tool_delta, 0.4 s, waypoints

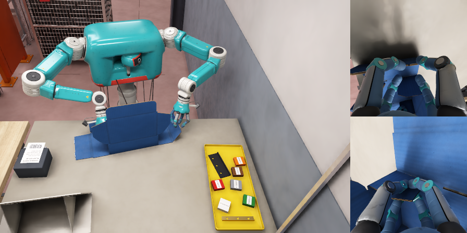R -265 1023 855, 20 82 -54, 50 39 77, 0, tips 0 -6 123, 7 0 122, 0 8 123, -7 0 122. L 82 987 961, -14 94 -31, 89 -1 -45, 40, tips 0 26 123, 16 0 117, 0 -27 123, -27 0 123. Base. Camera 1061, 5 70 72, 100 -7 0

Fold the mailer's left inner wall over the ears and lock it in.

R507508513497502500499t500526480i467500470m500465467r534500470 L497499507501499499504t500503500i512500506m500497500r497500500
